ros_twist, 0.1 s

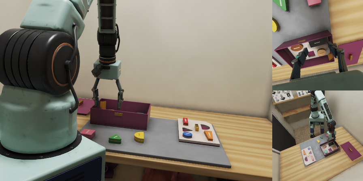R 490 307 99, 18 11 -98, -54 84 0, 84. Camera -179 -395 397, 75 62 -24, 65 -76 7

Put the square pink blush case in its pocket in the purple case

twist: {linear: {x: -0.180, y: -0.070, z: 0.037}, angular: {x: 0.00, y: 0.00, z: 0.00}}
gripper: {position: 0.084}
